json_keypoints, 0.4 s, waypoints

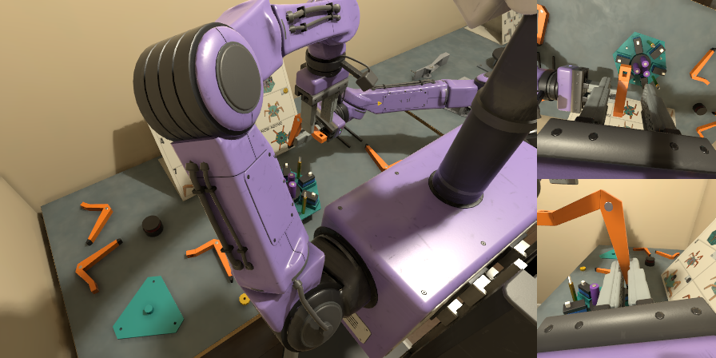R 423 -22 185, -9 100 0, 97 8 21, 12. L 351 -19 289, 0 0 -100, -9 100 0, 44. Base. Camera -47 360 745, 54 -35 -77, -56 -83 -2
{"right": {"points": [433.4, -141.7, 184.9, 407.7, -23.4, 181.7, 438.4, -20.8, 188.3]}, "left": {"points": [351.6, -19.3, 409.1, 348.5, 13.0, 289.2, 354.0, -50.6, 288.9]}, "base": [0.0, 0.0, 0.000]}

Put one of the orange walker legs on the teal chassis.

{"right": {"points": [433.2, -141.5, 184.9, 410.2, -23.1, 182.2, 435.2, -20.9, 187.7]}, "left": {"points": [352.2, -27.4, 373.7, 349.1, 7.9, 254.7, 355.7, -55.5, 252.8]}}
